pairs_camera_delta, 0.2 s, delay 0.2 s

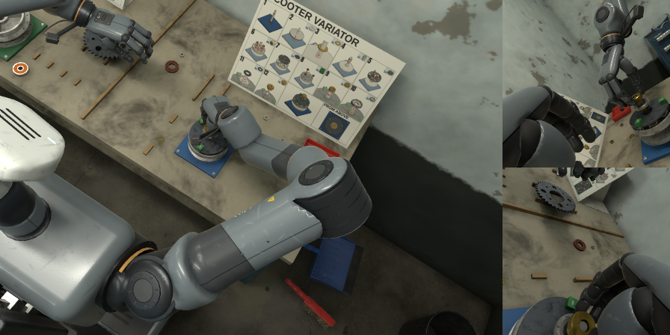R -104 -107 1094, -17 37 91, -28 -91 32, 25, tips 16 24 124, 25 65 125, 6 65 124, -14 43 56. L -289 -278 1072, 37 48 80, -89 -5 44, 31, tips 17 -23 123, 26 -70 124, 6 -71 125, -15 -71 121. Base. Camera 1106, 17 -38 -91

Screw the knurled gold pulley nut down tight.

R: position x=+2 y=+0 z=-1 rotation rx=-2.3 ry=+4.3 rz=+9.8 grip=-15 thumb thumb_x=+3 thumb_y=+11 thumb_z=-2 index index_x=-1 index_y=-6 index_z=-1 middle middle_x=+0 middle_y=-3 middle_z=-1 ring ring_x=+0 ring_y=+0 ring_z=+0 | L: position x=+0 y=+0 z=+0 grip=-1 thumb thumb_x=+0 thumb_y=+0 thumb_z=+0 index index_x=+0 index_y=+1 index_z=+0 middle middle_x=+0 middle_y=+0 middle_z=+0 ring ring_x=+0 ring_y=+0 ring_z=+0 | base forward=+0 left=+0 turn_left=+0.0
